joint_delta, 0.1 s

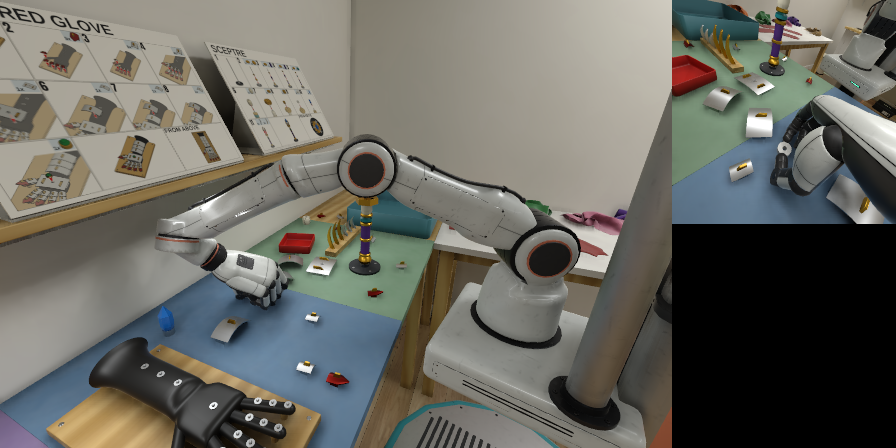R joints -32 59 58 -64 123 140, 627 206 778, 22 -26 -94, -77 -64 0, 11, tips 24 43 155, 25 88 157, 9 62 105, -14 57 93, -30 56 84. Torso joints 430. Base. Camera 39 668 1281, 55 -75 -37, -81 -59 0

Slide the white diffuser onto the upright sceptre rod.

R500500500500500500499t500501500i500498499m500500500r500500500l500500500
